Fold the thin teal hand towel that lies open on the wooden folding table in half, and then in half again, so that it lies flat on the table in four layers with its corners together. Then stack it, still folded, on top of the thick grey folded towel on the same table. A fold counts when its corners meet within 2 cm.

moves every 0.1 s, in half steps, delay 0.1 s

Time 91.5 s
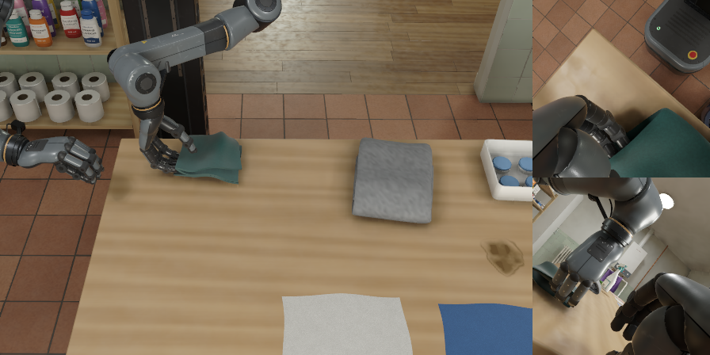C546 R408723468566575492575434491022t516528624i525566625m506566625r486566621e343672551 L453726487571570489569428489034t517479623i526428625m506428624r485428621e493674553

L506494500
L503498500
hold
hold
L500502500501500504500t500498500i500502500m500502500r500502500
L500502500501500510500t501495500i500503500m500501500r501506500
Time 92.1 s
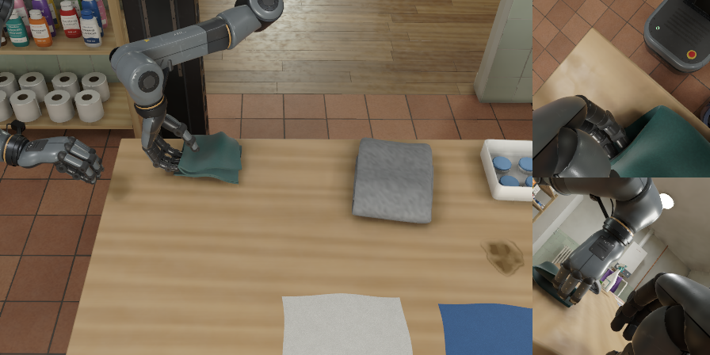C546 R408723468566575492575434491022t516528624i525566625m506566625r486566621e343672551 L454725487571570489569428489034t517479623i526428625m506428624r485428621e494674553

L500502500502500513500t500498500i500502500m500502500r500503500
L501504501503500514500t500496500i500505500m500505500r500506499
L501504501502500516500t500497500
L500504500502500516500t500497500i500505500m500505500r501506500
L500506500503500514500t500497500i500505500m500505500
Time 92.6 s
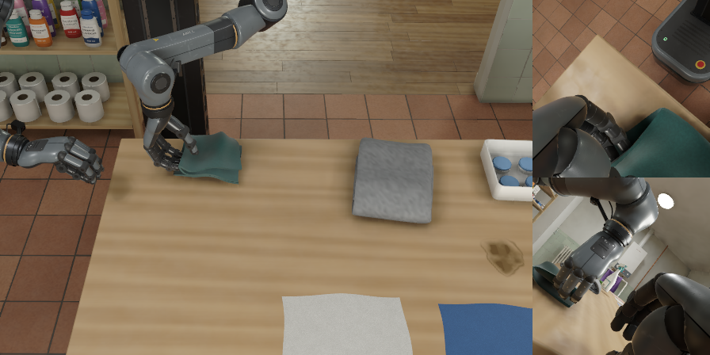C546 R408723468566575492575434491022t516528624i525566625m506566625r486566621e343672551 L454727487562578490577437488024t517474623i525434625m506433624r486435621e497675555

L499504499502500513500t500497500i500505500m500505500r500505500
L497504500501500510500t500496500i500505500m500505500
L499504501503500508500t500496500i499505500m500505500r500504500
L497504503501500507500t500496500m500504500
Lt500496500m500503500
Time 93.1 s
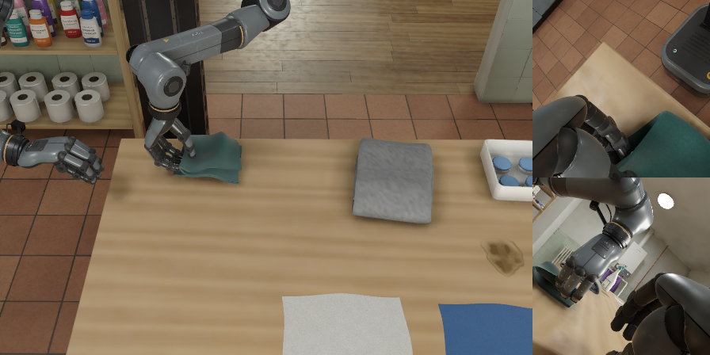C546 R408723468566575492575434491022t516528624i525566625m506566625r486566621e343672551 L453728488553584492583446487012t517469623i525441625m506441625r486441621e498676557

Lt500496500
L499500499t500496499i500504499m500502499r500503500
Lt501485495i499510497m500505498r501507500
Lt503476490i499516494m500508497
Lt503474488i499516493m500509496
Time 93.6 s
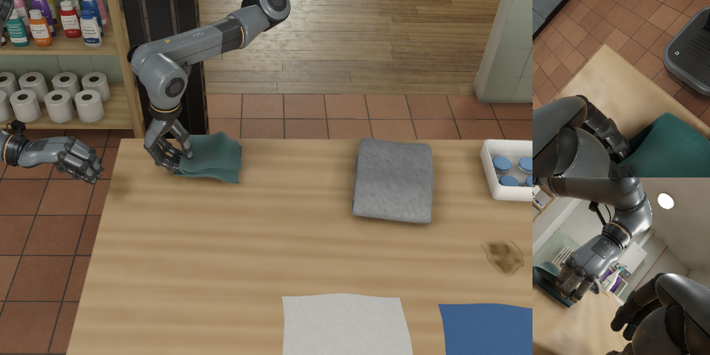C546 R408723468566575492575434491022t516528624i525566625m506566625r486566621e343672551 L453729488552585492584448487004t517464623i524445625m506444624r487446621e498676557

Li499516493r500502500
hold
Lt503474489r500501500
hold
Li499517493m500509497r500501500
hold
L501498501501500501500t504473488m500509496
L506486500503498508500i499517493m500509496r500501500
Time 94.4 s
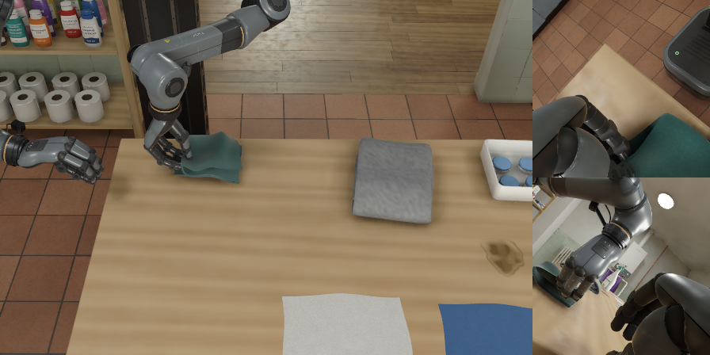C546 R408723468566575492575434491022t516528624i525566625m506566625r486566621e343672551 L453729488552585492584448487002t517464623i524446625m506445625r487451621e498676557

L510474499502496516500
L511470500502496518500m500509496
L511470500503496520500i499517492
L511470500503496520500t504472488
L513470498503496520500
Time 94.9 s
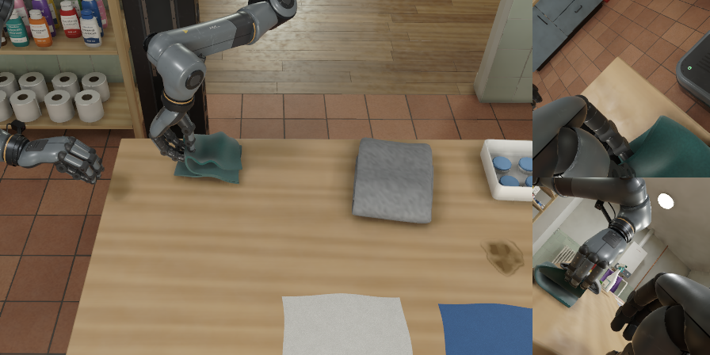C546 R408723468566575492575434491022t516528624i525566625m506566625r486566621e343672551 L455722488538592495592462489002t517464623i524446625m506445625r487452621e502676559

L517470500503494520500
L520472500503492520500
L523472500503492520500m500510495
L523474500502492518500
L521476501502492518500
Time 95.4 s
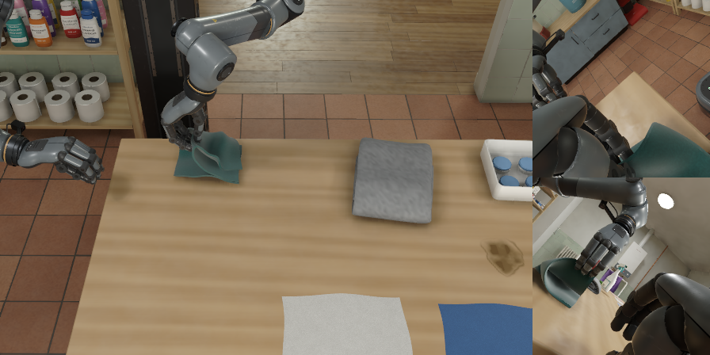C546 R408723468566575492575434491022t516528624i525566625m506566625r486566621e343672551 L460714488520598499598480494001t517463623i524446625m506445625r487452621e507677562

L524476501500492520500
L525476500500492520500
L524474501502492518500
L524474501502492518500
L524476501499492518500
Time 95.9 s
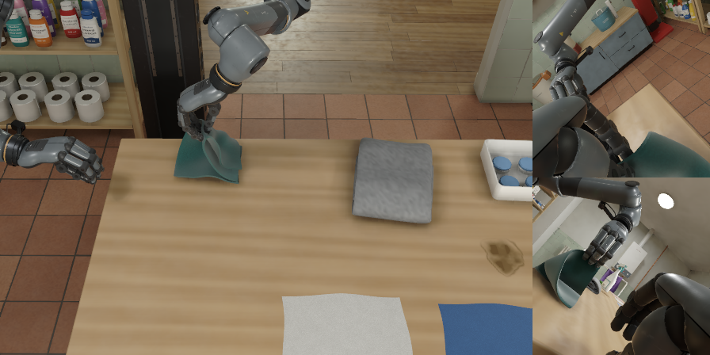C546 R408723468566575492575434491022t516528624i525566625m506566625r486566621e343672551 L466707488502600500600498502001t517463623i524445625m506445625r487452621e511678567

L524478501500492517500
L520482500500494514500
L511490500500496508500
hold
hold
